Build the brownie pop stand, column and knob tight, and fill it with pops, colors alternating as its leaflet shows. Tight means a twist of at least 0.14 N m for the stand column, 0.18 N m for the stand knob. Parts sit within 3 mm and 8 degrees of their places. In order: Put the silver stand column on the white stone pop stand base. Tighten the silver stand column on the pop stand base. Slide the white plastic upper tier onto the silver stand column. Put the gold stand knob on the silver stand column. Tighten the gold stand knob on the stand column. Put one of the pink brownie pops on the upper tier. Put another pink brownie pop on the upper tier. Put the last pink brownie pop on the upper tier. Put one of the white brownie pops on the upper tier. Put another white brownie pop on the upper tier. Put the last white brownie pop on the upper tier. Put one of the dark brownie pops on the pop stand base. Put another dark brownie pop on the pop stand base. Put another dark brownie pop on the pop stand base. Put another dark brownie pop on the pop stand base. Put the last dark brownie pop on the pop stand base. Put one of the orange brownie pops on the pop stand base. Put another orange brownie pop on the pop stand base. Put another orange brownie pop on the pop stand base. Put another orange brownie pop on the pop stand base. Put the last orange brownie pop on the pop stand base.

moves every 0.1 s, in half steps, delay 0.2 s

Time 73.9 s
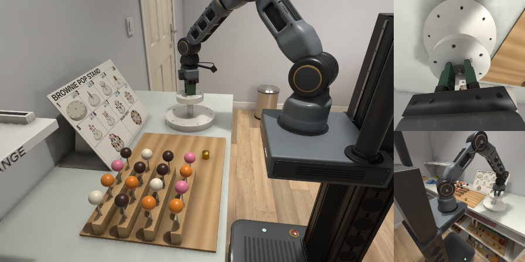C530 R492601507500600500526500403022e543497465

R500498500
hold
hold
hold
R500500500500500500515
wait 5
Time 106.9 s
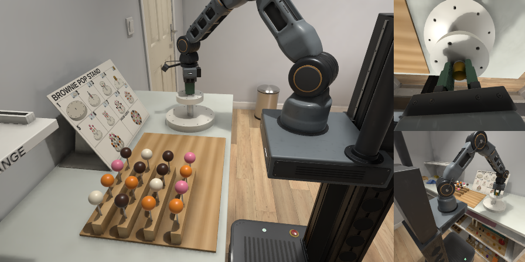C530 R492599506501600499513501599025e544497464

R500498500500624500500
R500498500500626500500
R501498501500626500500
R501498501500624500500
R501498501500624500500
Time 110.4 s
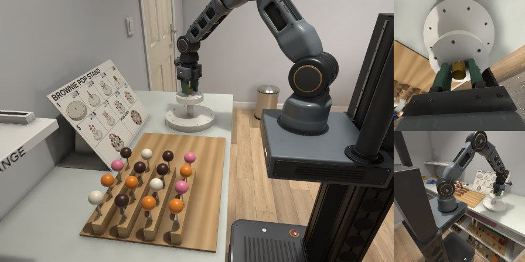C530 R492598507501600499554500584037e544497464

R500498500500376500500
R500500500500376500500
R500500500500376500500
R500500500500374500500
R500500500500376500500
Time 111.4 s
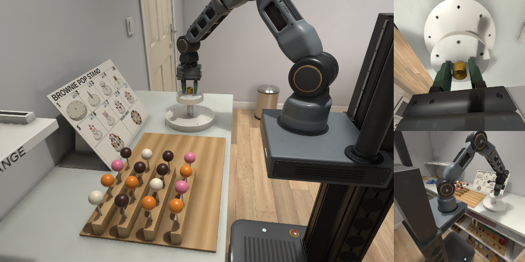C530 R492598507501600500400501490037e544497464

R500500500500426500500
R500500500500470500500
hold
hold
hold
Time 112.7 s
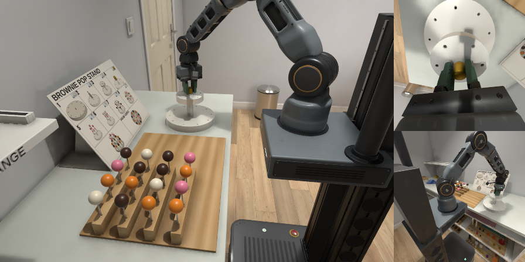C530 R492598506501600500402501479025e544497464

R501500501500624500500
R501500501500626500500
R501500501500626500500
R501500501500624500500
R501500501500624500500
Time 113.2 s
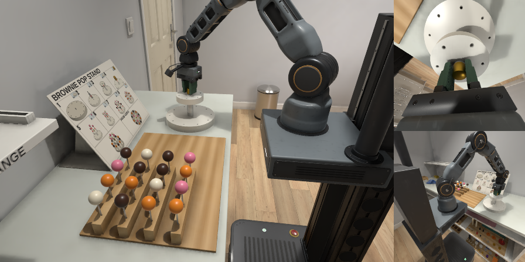C530 R492599506501600499439501579025e544497464

R503500500500626500500
R503500500500626500500
R503500500501624499500
R503500500501624499500
R503500500500624500500
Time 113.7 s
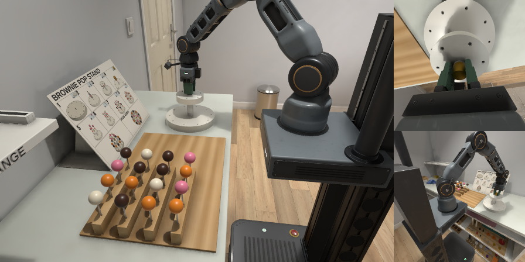C530 R492599506501600499545500589025e544497464

R503500500500624500500
R501500499500624500500
R501500499500626500500
R501500499500626500500
R503500500500624500500
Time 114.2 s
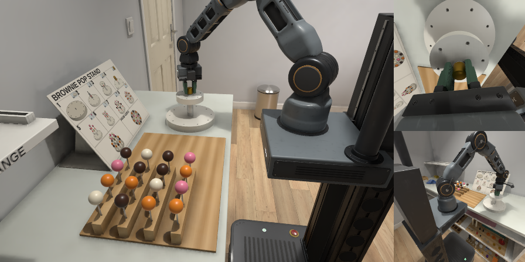C530 R492599507500600500600500499025e544497464

R503500500500624500500
R501500499499624499500
R500500500500624500500
R501500499500626500500
R500500500500626500500
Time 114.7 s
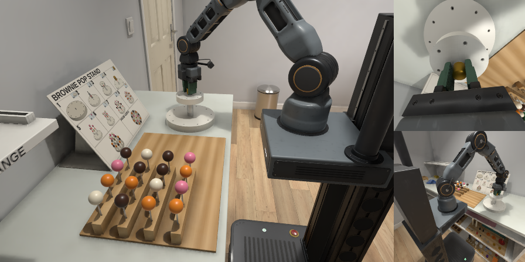C530 R492599507501600500543500410025e544497464

R500500500500616500514
R501500501500574500512
R501500501500530500500
hold
hold
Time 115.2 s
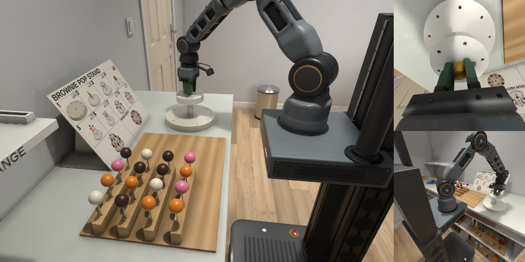C530 R492599507501600500456500410028e544497464

hold
R499500499500492500500
R499500499500458500500
R500500500500420500500
R500500500500398500500
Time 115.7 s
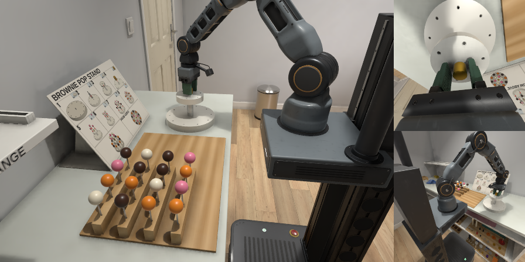C530 R492599507501600500460500408037e544497464

R500500500500394500500
R500498500500394500500
R500498500500396500500
R500500500500396500500
R500500500500394500500
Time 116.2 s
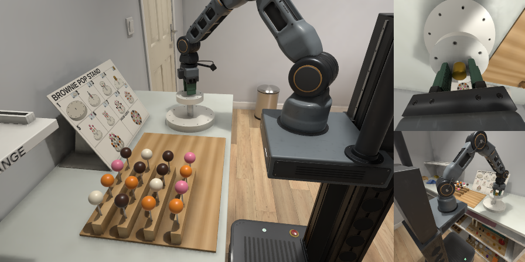C530 R492599507501600500547500412037e544497464

R500500500499394499500
R500500500499394499500
R500500500500396500500
R500500500500402500463
R500500500500436500500
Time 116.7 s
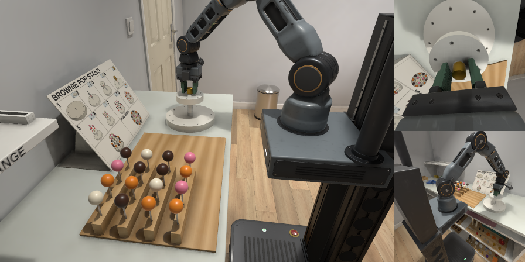C530 R492599507501600499599499487037e544497464

hold
hold
hold
R501500499500500500500
hold
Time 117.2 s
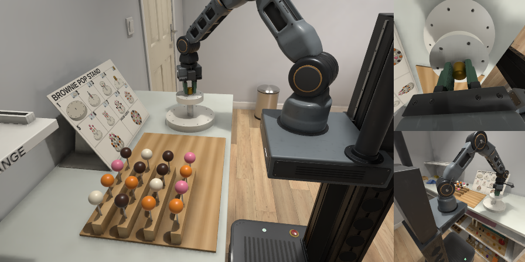C530 R492599507501600500597499525025e544497464

hold
R501500499500550500500
R500500500500598500500
R500500500500622500500
R503500500500618500500
R501500499500588500500
R500500500500558500500
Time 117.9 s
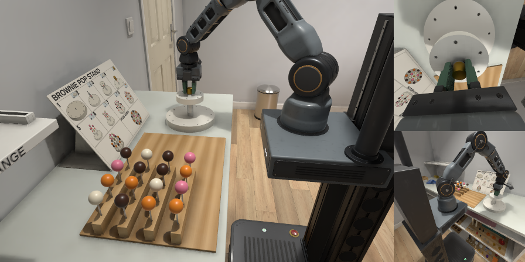C530 R492599507501600500592499460025e544497464

R500500500500542500500
R500500500500540500500
R500500500500538500500
R500500500500538500500
R500500500500538500500
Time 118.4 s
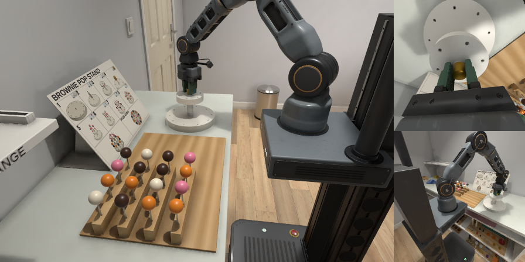C530 R492599507501600499561499420025e544497464

R500500500500538500500
R500500500500538500500
R500500500500538500500
R500500500500540500500
R500500500500538500500
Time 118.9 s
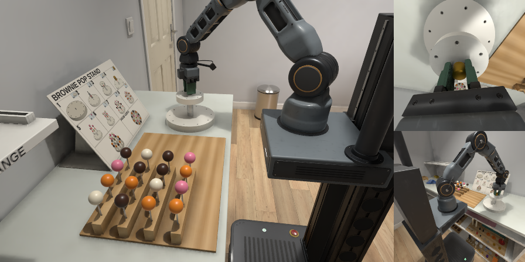C530 R492599506501600499531499405025e544497464

R500500500500530500500
R500500500500520500500
R500500500500496500500
hold
hold
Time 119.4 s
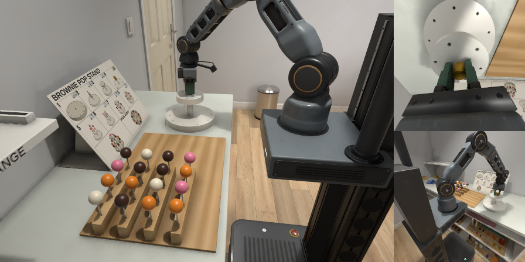C530 R492599506501600499507499400025e544497464

hold
hold
R500500500500498500517
hold
hold
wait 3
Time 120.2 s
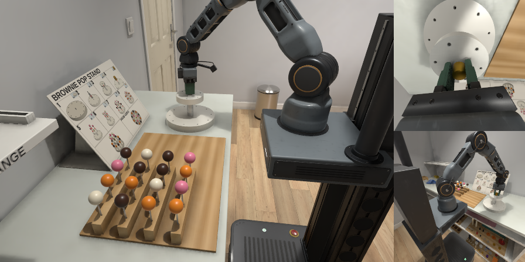C530 R492599506501600499511499401031e544497464

R500498500
R500490500
R500480500
R500470500
R500464497
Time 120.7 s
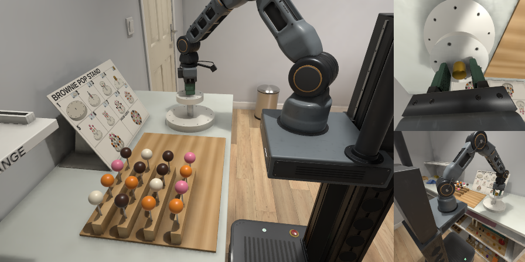C530 R492598506501600499511499401042e544496464

R502456479500496500500
R501456452500492500500
R502476412500488500500
R504502383500484500500
R505516367500482500500
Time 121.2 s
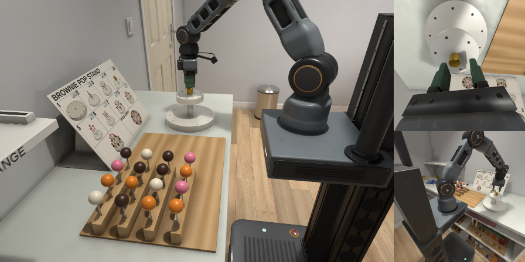C530 R492588500500600500515500401042e549490456

R504518366500482500500
R503518364500482500500
R503518364499482501500
R504518363497482500500
R505518364497482500500
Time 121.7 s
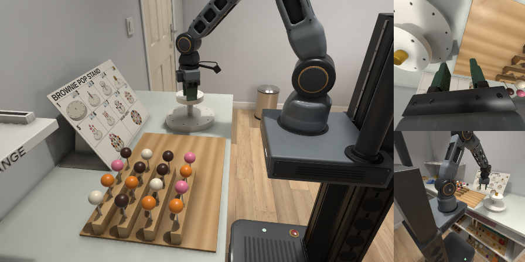C530 R493591466500600501531501405042e553485442

R504516363499480501500
R504516363499480501500
R504518363499482499500
R504518366499482499500
R502516373497482500500
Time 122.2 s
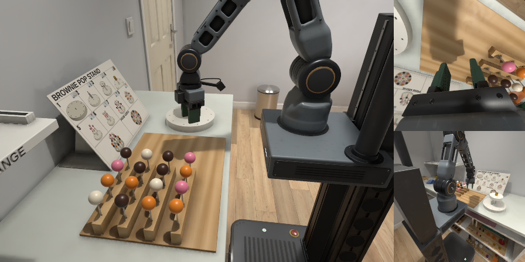C530 R494596431500600501547501411042e552484430

R504514385499484501500
R503512417499490501500
R500506448497494500500
R499504473497496500500
R497502486
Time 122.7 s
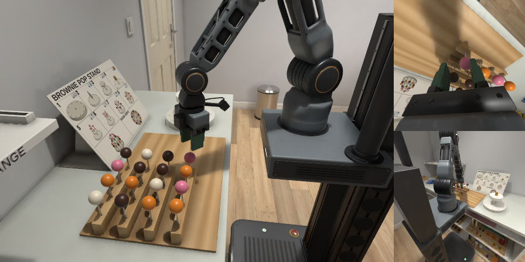C530 R495599403500600501557501418042e550486420

hold
hold
hold
hold
hold
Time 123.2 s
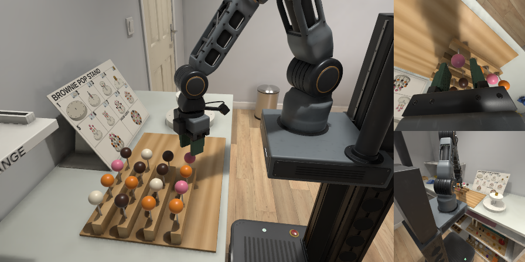C530 R495600400500600500559500419042e549487419

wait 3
R500502500
hold
hold
R500504500
R497520500
R494540500
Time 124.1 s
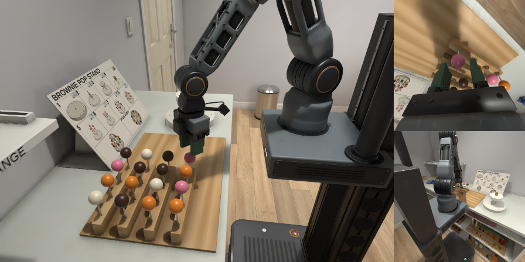C530 R495600400500600500559500419042e549487419

R494548500
R496544501500502500488
R499526501
R500510500500500500500
hold
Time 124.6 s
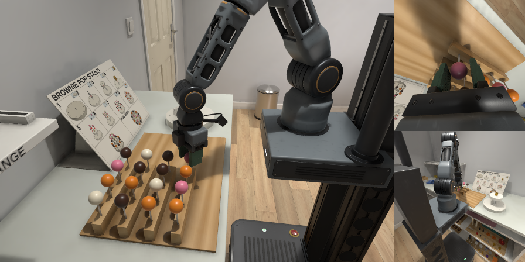C530 R494610401500600500558500418042e542492417

hold
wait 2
R500498500500500500496
R500496500
R500484500
R501470501
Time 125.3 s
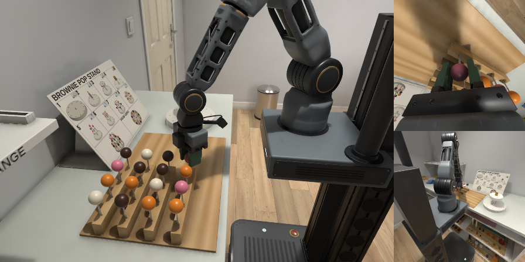C530 R494610400500600500558500419032e542491417

R501452501
R500438506
R497428525
R495428552
R494442586
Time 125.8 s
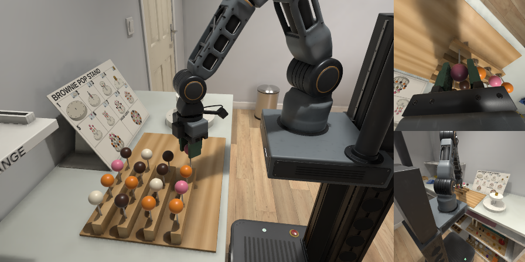C530 R494599401500600500558500419032e550486421

R492460610
R491470623
R489472624
R489472624
R489472624503500500500
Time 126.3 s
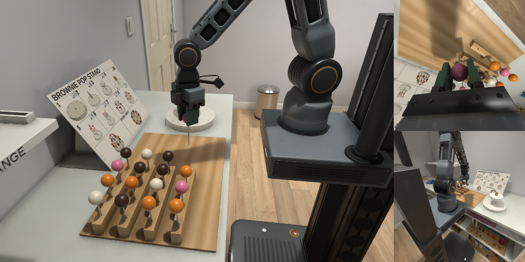C530 R492586426500600499558499419032e558482431

R491472626
R491472626
R491472626
R489472624
R489472624
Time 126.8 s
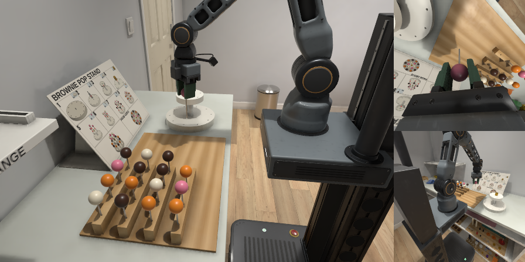C530 R490579458500600499558499419032e558482440

R489472624
R491472626
R491472626
R489474624
R489480621
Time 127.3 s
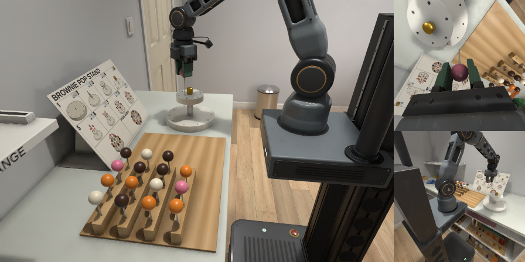C530 R488571490500600499558499419032e553486452

R491510603
R493540579
R495548544
R497540517
R499524501
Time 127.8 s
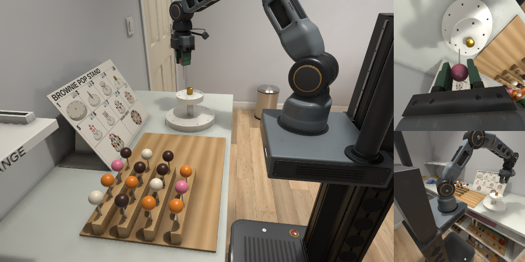C530 R486573516500600499558499419032e546495465

R499514499
R499506499
hold
hold
hold
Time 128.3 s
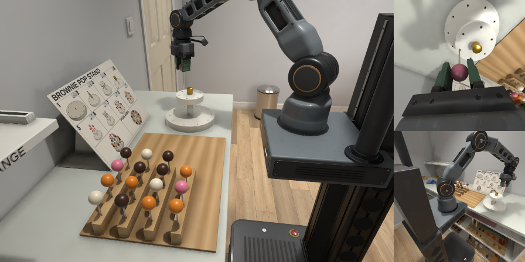C530 R485577517500600500558500419032e545496465

hold
R499500499
R496504496
R493506496
R493506496499498501500
R494504497
R496506496
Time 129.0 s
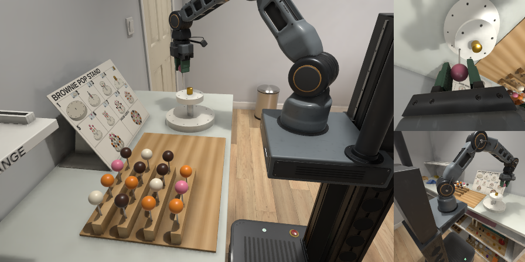C530 R484578516500600499558500419032e544497465

R497506497
R499506499
R499506499
R499510499
R500510500
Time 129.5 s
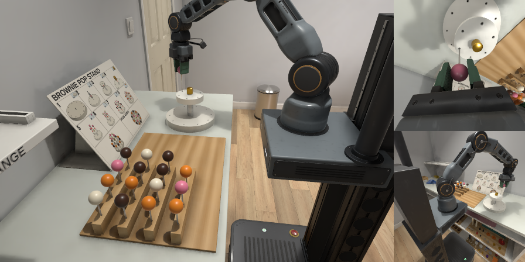C530 R483580515499600499559500419032e544497465

R500510500
R500510500499500499500
R497510500
R497510500500500497500
R497510500
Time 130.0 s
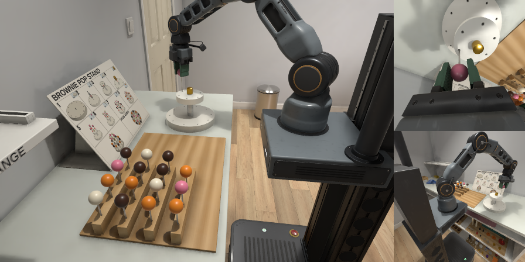C530 R483583515500600498559499419032e543498466

R497510500
R497508500
R499506499500500500500
R499504499
hold
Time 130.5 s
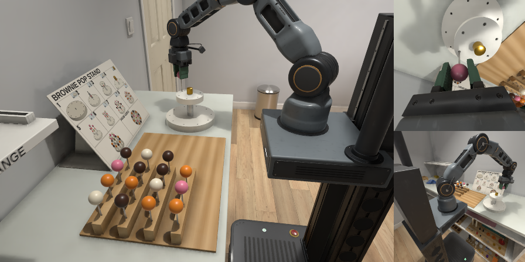C530 R483585515501600499559498419032e542500467

hold
R500502500500500500515
R500502500500500500510
hold
hold
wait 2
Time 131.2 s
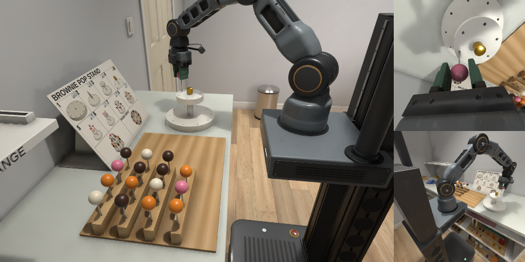C530 R483585515501600499559498419046e541500467

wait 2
R500494500
R500484500501500501500
R499472501503500503500
R500462500
R497458489
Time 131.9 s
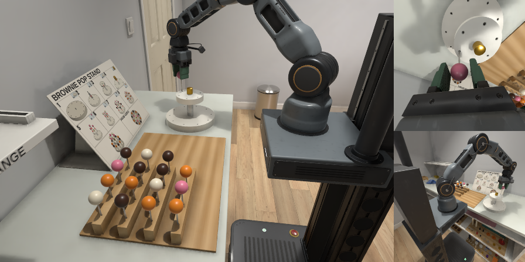C530 R483583515501600499559499419042e543498466

R489460466
R480476436
R469500405
R463520386
R460528378
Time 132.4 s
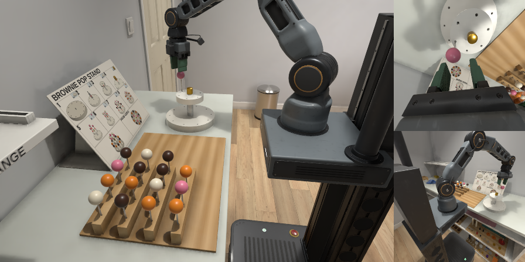C530 R480575506500600500559500419042e544494459

R461528376
R461526376
R461526379
R461528379
R460526378499502501500
